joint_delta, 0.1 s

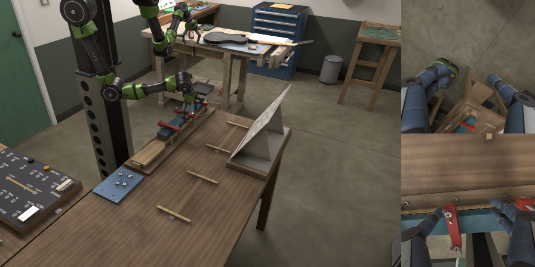R joints -30 7 97 34 -83 121, 449 61 980, 0 0 -100, 1 -100 0, 84, tips 0 -53 145, 12 48 146, -12 48 146. L joints 98 19 111 39 -108 131, 78 701 1147, 0 0 -100, 87 50 0, 71, tips 0 45 145, 12 -43 146, -12 -44 146. Torso joints 782. Base. Camera 1129 -1088 1787, -39 72 -57, 88 48 2

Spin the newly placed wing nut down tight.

R510501500502496494484t500505500i500500500m500500500 L500500501500500500500t500501499i500500500m500500500 B500500500
